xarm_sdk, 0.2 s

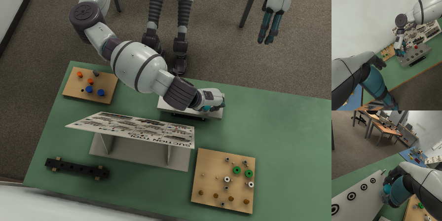R 748 297 904, 0 0 -100, -37 93 0, 25, tips 21 36 153, 34 82 154, 8 81 154. L 481 443 1109, 0 0 -100, -100 0 0, 119, tips 21 14 152, 30 -130 154, 6 -130 154. Base. Camera 1112 233 1772, -35 -10 -93, -19 98 -3
right.set_servo_cartesian([747.6, 296.9, 903.5, -179.9, -0.3, -158.5])
right.set_gripper_position(181)
right.move_thumb(20.8, 35.9, 152.6)
right.move_index(34.1, 82.0, 154.3)
right.move_middle(8.1, 81.1, 153.9)
left.set_servo_cartesian([480.8, 443.3, 1108.7, -180.0, -0.1, -90.0])
left.set_gripper_position(850)
left.move_thumb(21.4, 13.5, 151.9)
left.move_index(29.9, -129.6, 153.6)
left.move_middle(5.8, -130.1, 154.5)
base.move(0.0, 0.0, 0.0)

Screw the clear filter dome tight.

right.set_servo_cartesian([747.6, 296.9, 903.5, -179.9, -0.3, -168.0])
right.set_gripper_position(75)
right.move_thumb(22.5, 50.3, 148.8)
right.move_index(32.7, 74.8, 152.5)
right.move_middle(8.1, 73.8, 151.3)
left.set_servo_cartesian([481.1, 443.6, 1108.7, -180.0, 0.0, -90.0])
base.move(0.1, -0.1, 0.0)
